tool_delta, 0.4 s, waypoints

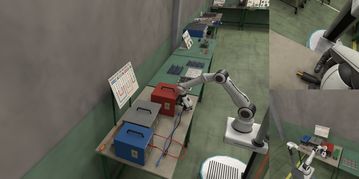R 504 1294 1703, -23 92 30, 81 36 -46, 20, tips 24 38 154, 24 96 157, 9 62 105, -14 57 93, -30 56 84. Base. Camera 1318, -1 52 85, 100 3 0

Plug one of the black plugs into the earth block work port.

R497508522t500500500m500500500l500500500 B500500500
